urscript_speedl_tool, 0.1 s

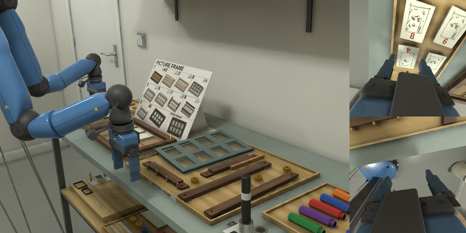R -171 529 1116, 0 100 0, 56 0 -83, 94. L -405 574 1953, 0 100 0, 67 0 -74, 66. Base. Camera 1470, -2 31 95, 100 5 0

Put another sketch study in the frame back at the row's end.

speedl(in_tool([0.000, 0.000, 0.000, 0.00, 0.00, 0.00]), a=5) # right
rq_move(0) # right
speedl(in_tool([-0.001, -0.006, 0.025, 0.00, 0.00, 0.00]), a=5) # left
rq_move(75) # left
set_base([0.000, 0.000, 0.00])
